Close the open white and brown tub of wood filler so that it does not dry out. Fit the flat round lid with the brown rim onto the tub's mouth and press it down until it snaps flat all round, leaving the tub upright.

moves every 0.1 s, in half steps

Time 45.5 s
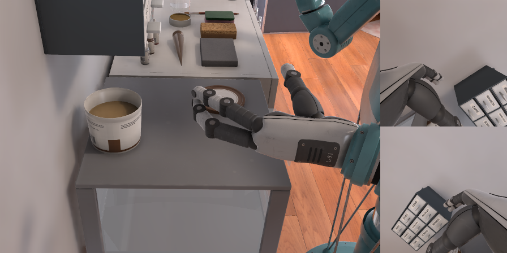C536 R531557513477488403403492524096t515488623i521606624m504606625e600626529 L517567359459491591591489540096t515512623i521394624m504394625e608624333

hold
L493508509498498498500
L481518526494496497500
L471532544487492495500
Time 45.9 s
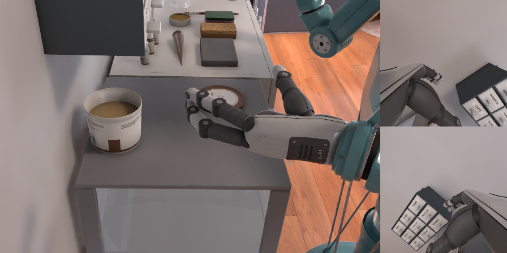C536 R531557513477488403403492524096t515488623i521606624m504606625e600626529 L514570363457494590590489543096t515512623i521394624m504394625e607625334

L462542555483490492500
L457550561483488490500
L453554564481486490500
L453556566481486490500
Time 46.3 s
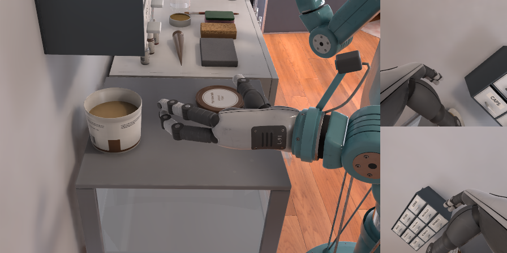C536 R531557513477488403403492524096t515488623i521606624m504606625e600626529 L504582376449509585585490552096t515512623i521394624m504394625e602627340

L455558566481488490500
L455560564481488490500
L455562562479486490500
L457564561479486490500
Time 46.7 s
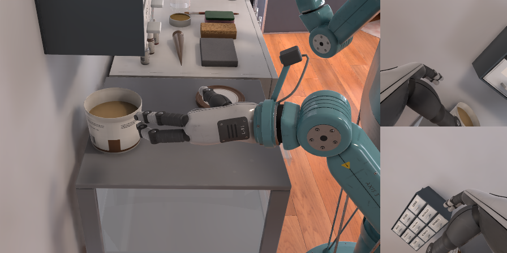C536 R531557513477488403403492524096t515488623i521606624m504606625e600626529 L494596389442525578579492561096t515512623i521394624m504394625e596630353

L459566561481486490500e477504545
L459566561481486490500e473494523
L459566559481488490500e467488512
L460562557481488490500e463484508
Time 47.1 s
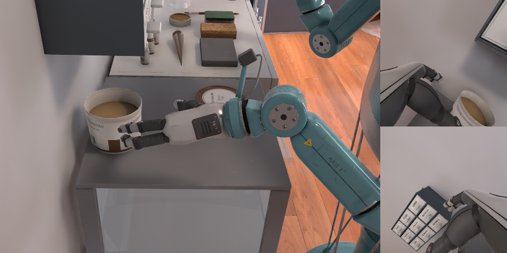C536 R531557513477488403403492524096t515488623i521606624m504606625e600626529 L485610402438540568572496569096t515512623i521394624m504394625e590629360

L464558551483488492500e461482507
L470550540485490494500e465482508
L477542531489494493500e471484507
L486526522493496495500e481488506
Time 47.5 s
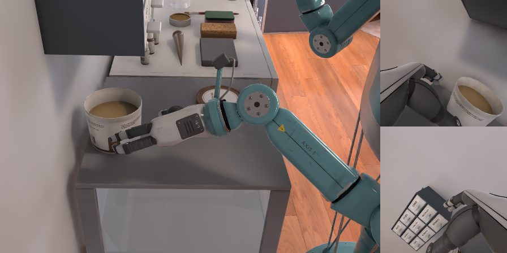C536 R531557513477488403403492524096t515488623i521606624m504606625e600626529 L479621410436549559568499574096t515512623i521394624m504394625e583626361

L493512509496498498500e490494503
Le498500500
hold
L500498500t500502500i500497499m500496500
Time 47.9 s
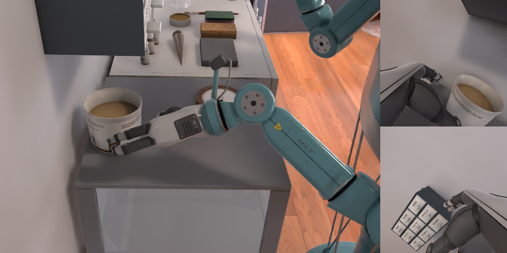C536 R531558513477488403403493524096t515488623i521606624m504606625e600626529 L478622411436550558567500574096t515512623i521394624m504394625e581625362

Lt500505498i501491496m500484495
Lm500484495
Lt500503499i501492496m500487496
Li501493496m500493498
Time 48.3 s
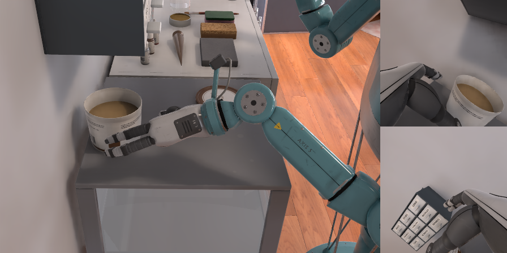C536 R531557513477488403403492524096t515488623i521606624m504606625e600626529 L478621411436550558567500574096t515517621i522388621m504376621e581625362

Li501493497m500494499
Li501493497m500495499
Li501493496
Li501492495
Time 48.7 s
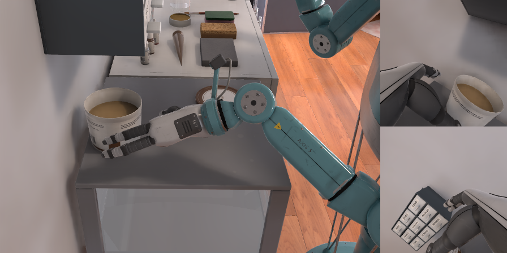C536 R531557513477488403403492524096t515488623i521606624m504606625e600626529 L478621411436550558567500574096t515517621i523381618m504370619e581625362

hold
hold
L490500517e484490504
L478500535e469480508
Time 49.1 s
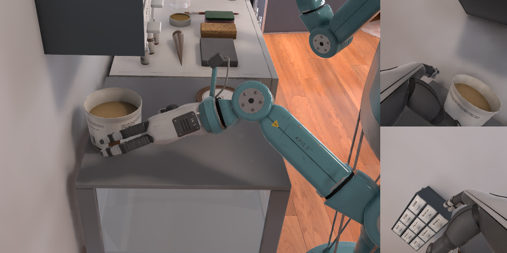C536 R531557513477488403403492524096t515488623i521606624m504606625e600626529 L478621412436550558567500574096t515517621i524376615m504370619e580624362

L470500540i500499499e461474511
L470500536e463474512
L471502530502500500500e470480518
L475502525i500497498e478486521
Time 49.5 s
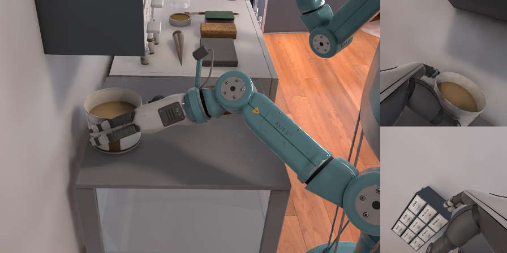C536 R531558513477488403403493524096t515488623i521606624m504606625e600626529 L471622420436550558567500574096t515517621i523378616m504370619e573619365

L480502520
L484500514
L491502507
hold
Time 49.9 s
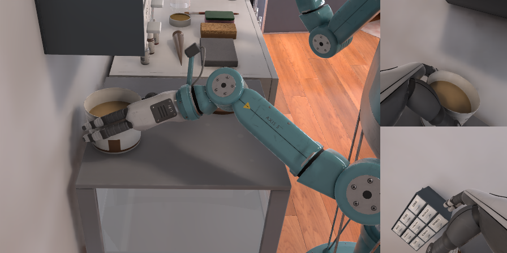C536 R531557513477488403403492524096t515488623i521606624m504606625e600626529 L468622423436550559567500574096t515517621i523376615m504370619e570618369

Li501494495
hold
Lt500497501i501494495m500510503
Lt502487503i499509505m500517507
Lt503482504i498515509m500518506
Lt503473505i500501500m500518504
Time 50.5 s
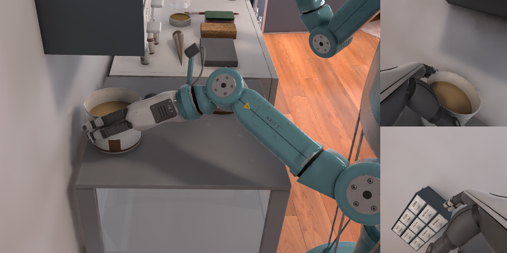C536 R531557513477488403403492524096t515488623i521606624m504606625e600626529 L468622423436550558567499574096t517508623i523381618m504386625e570618369

L500500504t502475504i499507503m500518503
Lt503476504i499515506m500518502
Li499517507m500518502
Li500517506
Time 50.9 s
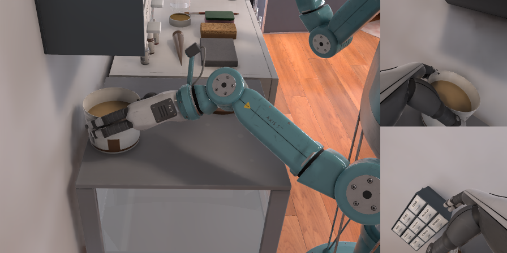C536 R531557513477488403403492524096t515488623i521606624m504606625e600626529 L468622423436550558567500574096t517504625i522385620m504391626e570618369

Lt502477503i501517506m500515502
Li501517506
Li501517505m500514502
Lt502474503m500513501
hold
L500498502
L500486502
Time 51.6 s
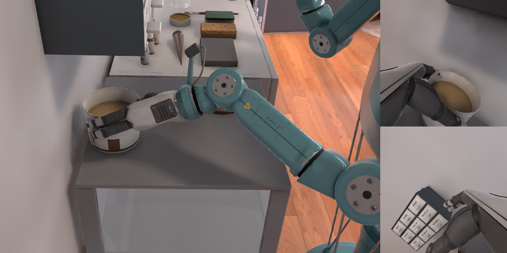C536 R531557513477488403403492524096t515488623i521606624m504606625e600626529 L468622423436550558567500574096t517505625i523389621m504392626e570618369

L502474502500500500500
L516466498
L534466494
L551476492e517510472
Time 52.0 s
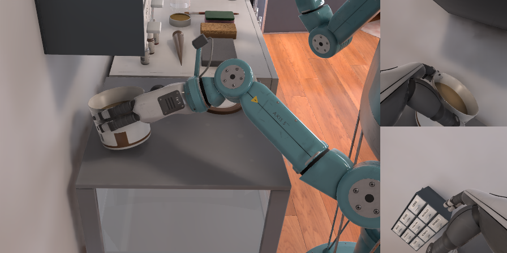C536 R531557513477488403403492524096t515488623i521606624m504606625e600626529 L471618422436550558567500574096t515504625i523391622m502392626e571618368

L561482491e522512463
L563490490e527516469
L562492493e529518476
L556494493e528518481
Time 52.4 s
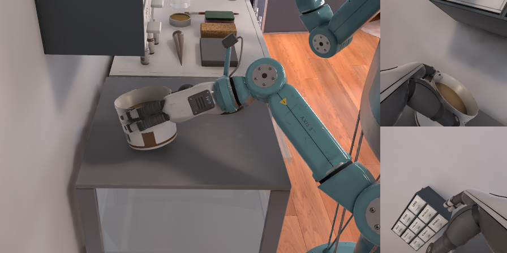C536 R531557513477488403403492524096t515488623i521606624m504606625e600626529 L485616421436550558567500574096t514505625i523391622m502392626e576622362

L549496492e526514483
L541500493e524512485
L534506496e523512489
L522514499e517510492
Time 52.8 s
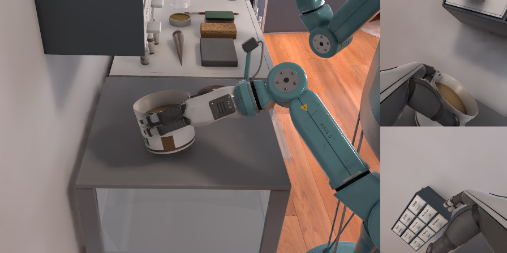C536 R531558513477488403403493524096t515488623i521606624m504606625e600626529 L493618420436550558567500574096t514505625i523391622m502392626e582625359

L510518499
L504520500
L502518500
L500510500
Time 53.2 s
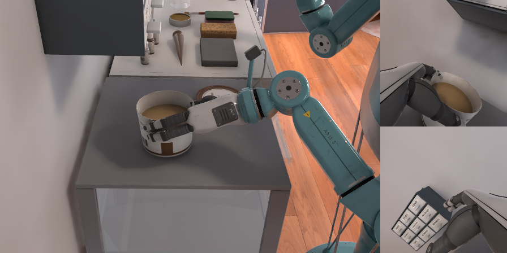C536 R531557513477488403403492524096t515488623i521606624m504606625e600626529 L494621419435549558567500574096t517505625i523391622m504394626e584626358

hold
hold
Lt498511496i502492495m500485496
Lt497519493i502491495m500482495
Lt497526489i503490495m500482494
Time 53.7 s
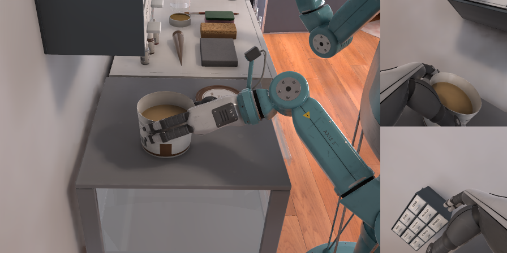C536 R531557513477488403403492524096t515488623i521606624m504606625e600626529 L494621419435549558567500574096t515512623i524386619m504382624e584626358

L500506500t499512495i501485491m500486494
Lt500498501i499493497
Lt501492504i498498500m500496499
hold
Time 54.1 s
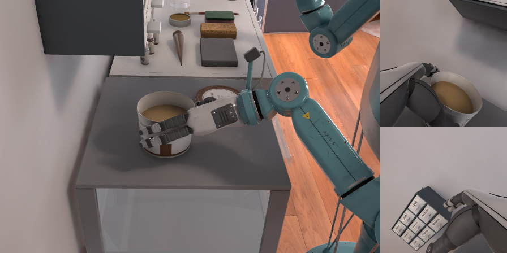C536 R531557513477488403403492524096t515488623i521606624m504606625e600626529 L494622419436550558567500574096t514521620i524375613m504369618e585626358

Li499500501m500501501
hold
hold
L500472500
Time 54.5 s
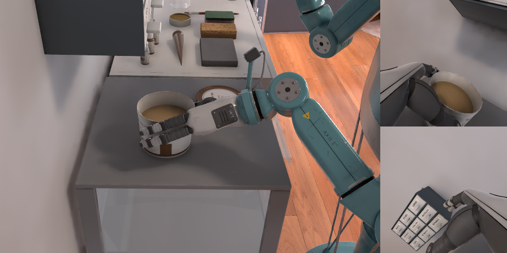C536 R531557513477488403403492524096t515488623i521606624m504606625e600626529 L494621419436550558567500574096t515517621i524375614m504370619e585626358

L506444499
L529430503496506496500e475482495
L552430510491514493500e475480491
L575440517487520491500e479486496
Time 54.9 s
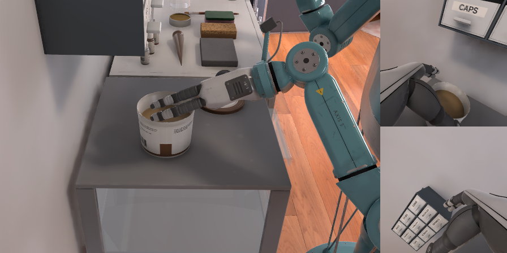C536 R531557513477488403403492524096t515488623i521606624m504606625e600626529 L500608420440553560570500571096t515517621i524375614m504370619e580623358

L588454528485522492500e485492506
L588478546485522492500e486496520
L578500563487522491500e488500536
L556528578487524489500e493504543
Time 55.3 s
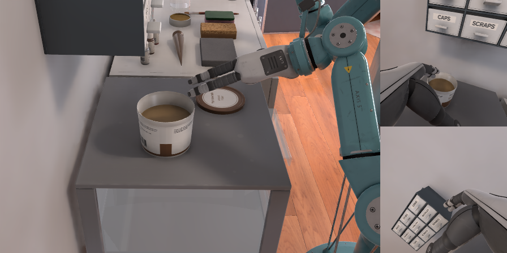C536 R531557513477488403403492524096t515488623i521606624m504606625e600626529 L520604432454563562582503557096t515517621i524375614m504370619e577622361

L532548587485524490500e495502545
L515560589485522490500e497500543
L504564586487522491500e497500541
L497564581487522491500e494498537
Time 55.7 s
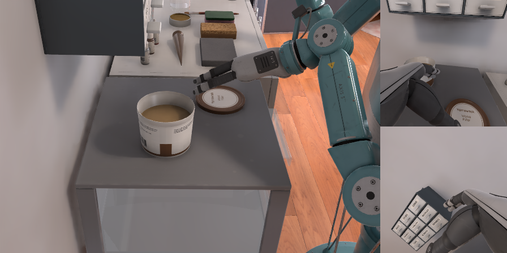C536 R531558513477488403403492524096t515488623i521606624m504606625e600626529 L523617450469573561590502543096t515517621i524375614m504370619e576623371

L494562571489520491500e494496533
L493552557491516493500
L495540543493512495500
L497522523
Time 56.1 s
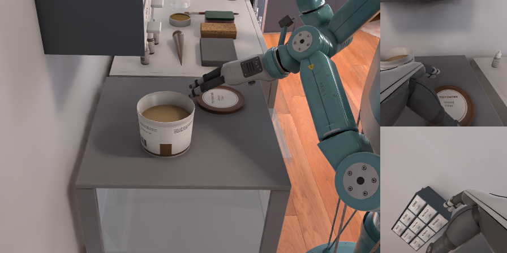C536 R531557513477488403403492524096t515488623i521606624m504606625e600626529 L522628462479578559595500533096t515517621i524375614m504370619e575622377

hold
L498500500500500500500
hold
L498502500
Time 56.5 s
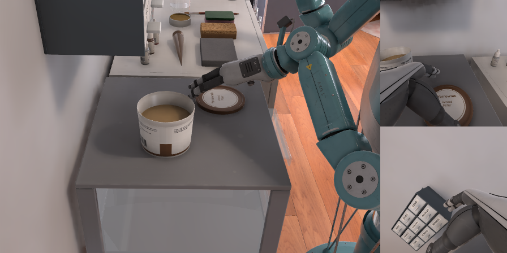C536 R531557513477488403403492524096t515488623i521606624m504606625e600626529 L522628462479578559595500532096t515517621i524375614m504370619e575622378

L498512504
L497524508500500502500
L499526508
L498524504
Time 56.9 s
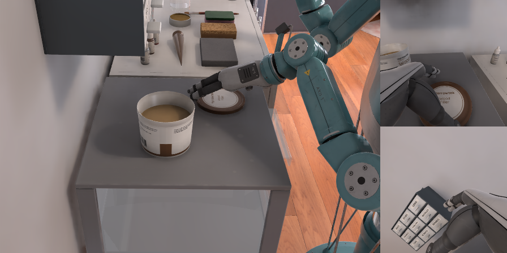C536 R531557513477488403403492524096t515488623i521606624m504606625e600626529 L522632463479578559595501532096t515517621i524375614m504370619e576623378

L500520500
L500516500
L500510500
hold
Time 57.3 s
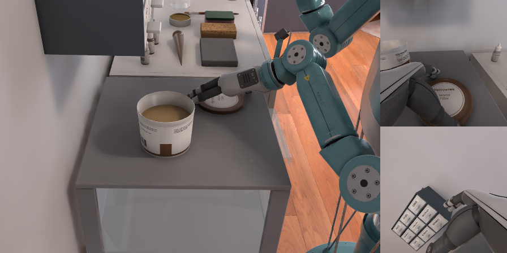C536 R531557513477488403403492524096t515488623i521606624m504606625e600626529 L522635463479578559595501533096t515517621i524375614m504369619e578624378

Lm500501500
Lm499502500
Lt500497502m499500500
Lt502487503m499499500
Lt503480504
Lt504468505m499506503
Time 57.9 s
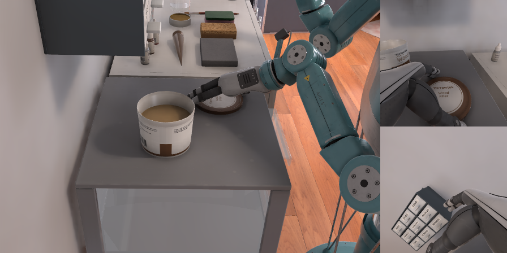C536 R531557513477488403403492524096t515488623i521606624m504606625e600626529 L522635463479578559595501532096t518503625i524375614m505369619e578624378

Lt500471503m499515506
Lt496484502m499516507
Lt494488501m501519508
Lt493488501
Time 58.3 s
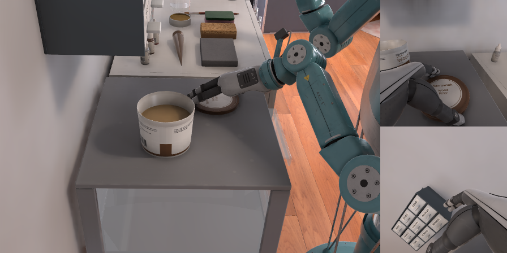C536 R531557513477488403403492524096t515488623i521606624m504606625e600626529 L521635463479578559595501533096t519496626i524375614m504370619e578624378

Lm502518507
Lt494486501m502517507
L500504500498502500500
Lt494485501
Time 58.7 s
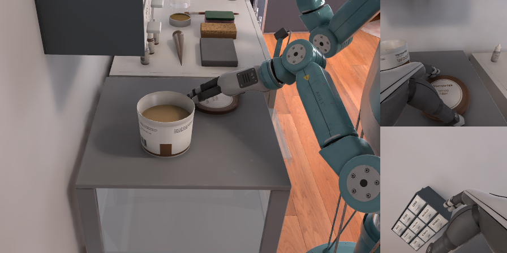C536 R531557513477488403403492524096t515488623i521606624m504606625e600626529 L521635463479578559595501532096t518497626i524375614m505371620e578623378

hold
L502500500
L502484498e490492499
L500460498e480486504
L498432496500494500500e476480519
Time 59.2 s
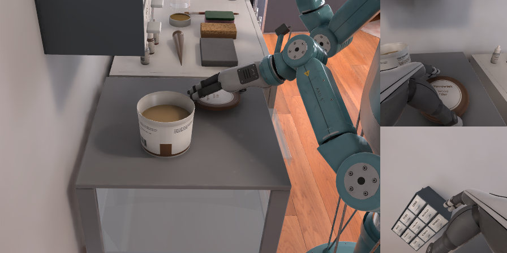C536 R531557513477488403403492524096t515488623i521606624m504606625e600626529 L521632463479578559595501532096t513497626i524375614m505371620e576622378

L495412495500490500500e460466523
L490402487500486500500e446448517
L481402474500482500500e436436506
L466416454500482500500e448444490
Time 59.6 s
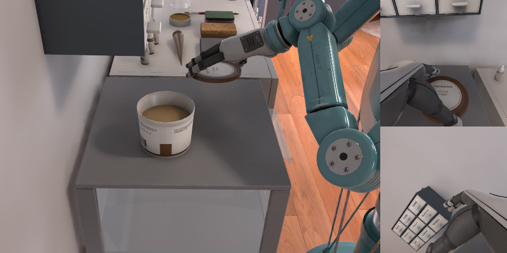C536 R531557513477488403403492524096t515488623i521606624m504606625e600626529 L519611460473578557591501542096t513497626i524375614m505371620e565612381

L452438433500482500500e467464474
L442468420500482500500e483482460
L438490415500482500500e492494451
L440504416500484500500e500498450
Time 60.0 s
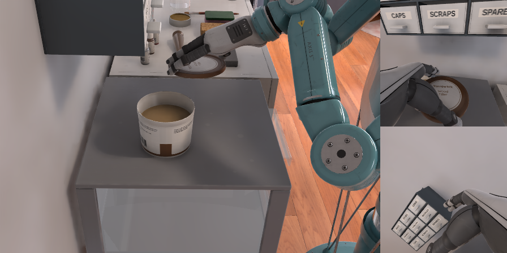C536 R531558513477488403403492524096t515488623i521606624m504606625e600626529 L507603444466578553585501553096t513497626i524375614m505371620e560607373

L445510424500484500500e503500453
L452514435500486500500
L459514444500488500500
L467514456498490502500
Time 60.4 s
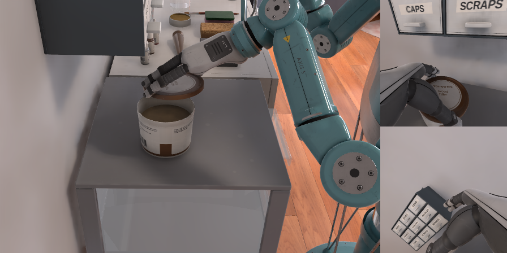C536 R531557513477488403403492524096t515488623i521606624m504606625e600626529 L497605430462578550579500561096t513497626i524375614m505371620e561607365

L476514467498492502500
L488508481
L495502495500498500500
L500500500
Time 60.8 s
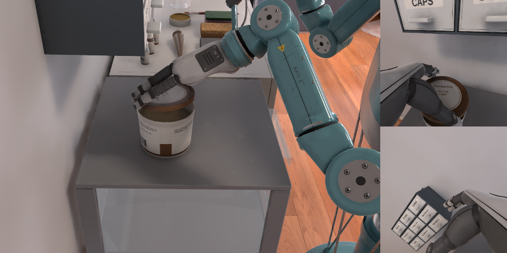C536 R531557513477488403403492524096t515488623i521606624m504606625e600626529 L493607424459578547576501564096t513497626i524375614m505371620e562608362

hold
L500502500502500500500
L502512502506500501500
L504520504508500501500
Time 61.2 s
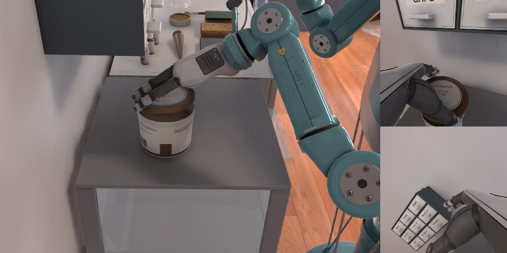C536 R531557513477488403403492524096t515488623i521606624m504606625e600626529 L493608425459576549576500564096t513497626i524375614m505371620e563609362

L502522504
L498518504500500500500
L500514502
L502508500
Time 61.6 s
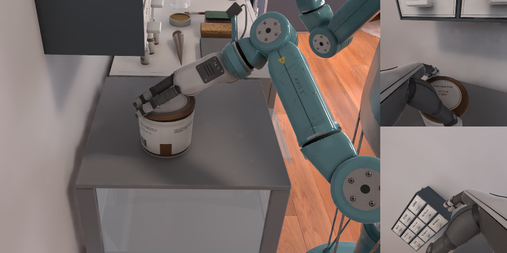C536 R531557513477488403403492524096t515488623i521606624m504606625e600626529 L493612425459576550576499565096t513497626i524375614m505371620e565611362

L504504496
L504502496502500500500
L505502495504500502500
L504504498507500505500
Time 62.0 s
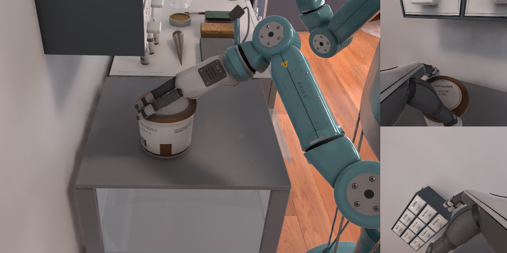C536 R531557513477488403403492524096t515488623i521606624m504606625e600626529 L494612424458575552576499564096t513497626i524375614m505371620e566612361

L502504498507500505500
L500502496505500505500e507502487
L500504500504500504500
L498504502504500504500
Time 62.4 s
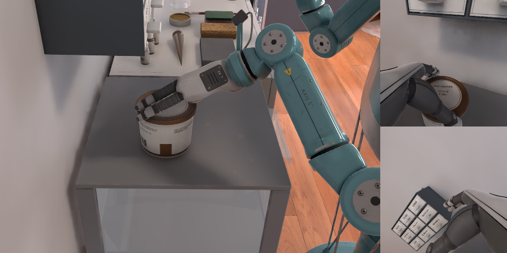C536 R531557513477488403403492524096t515488623i521606624m504606625e600626529 L494613424455571554577499564096t513497626i524375614m505371620e568613359

hold
hold
Lt497507498m500491495
Lt496519495m500487492
Lm500484489
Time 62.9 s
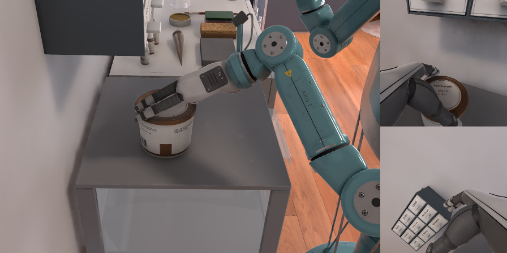C536 R531557513477488403403492524096t515488623i521606624m504606625e600626529 L494613424455570555577499564096t511500625i524375614m505367618e568614358

Lm500491494
Lm499500500
Lm499505504
hold
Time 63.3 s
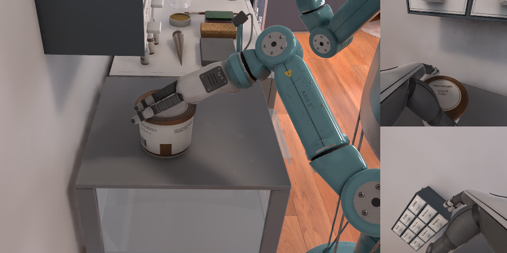C536 R531557513477488403403492524096t515488623i521606624m504606625e600626529 L494613424455570555577499564096t509516621i524375614m505358612e568614358

hold
hold
L500492500
L500484500
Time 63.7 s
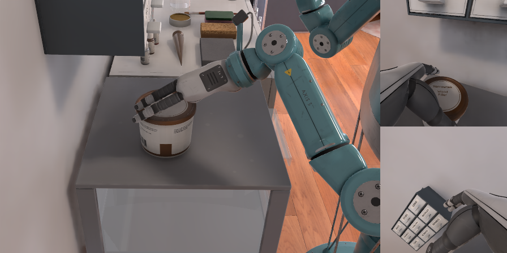C536 R531557513477488403403492524096t515488623i521606624m504606625e600626529 L494612424455570555577499564096t509516621i524375614m504360614e568613359

L495476495
L490474487
L485480480
L483488478
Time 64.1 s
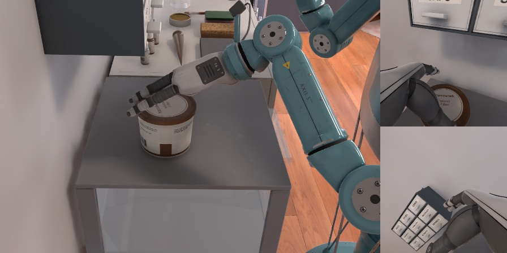C536 R531557513477488403403492524096t515488623i521606624m504606625e600626529 L492607421455570555577499564096t509516621i524375614m504360614e566611358

L488494485
L495498493
hold
hold
hold
